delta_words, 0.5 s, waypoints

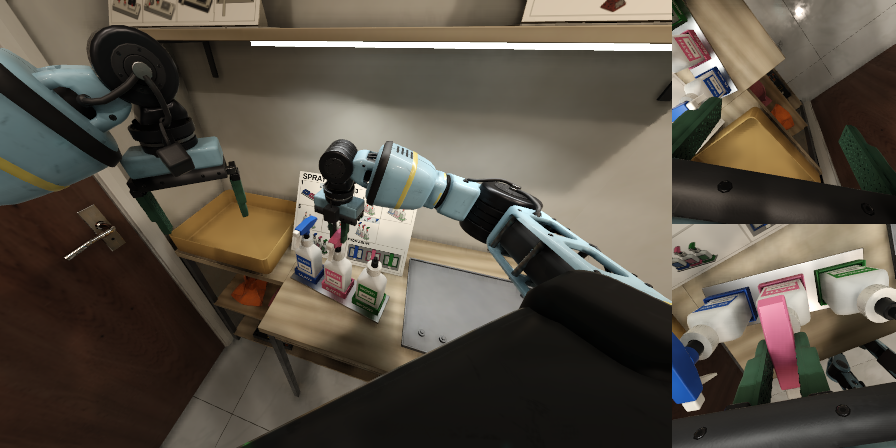R 7 404 431, 0 100 0, 87 0 -50, 21. L -220 235 298, 0 100 0, -93 0 -37, 110. Base. Camera 640, 0 64 76, 100 0 0

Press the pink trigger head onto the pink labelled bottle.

R right 1 down 14 tipaway 0 close 21 L away 1 B500500500
